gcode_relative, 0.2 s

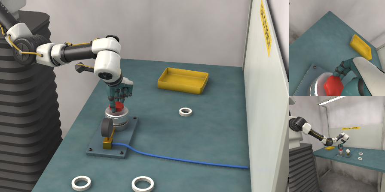R 542 -270 952, 0 0 -100, 6 100 0, 41, tips 15 19 124, 24 76 125, 7 75 125, -10 43 56, -22 42 51. Base. Camera 925 -1488 1679, -20 86 -48, 97 23 0

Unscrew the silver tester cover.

G91 G1 X0.0 Y0.0 Z0.0 A0.1 B-0.1 C12.2 S25.9
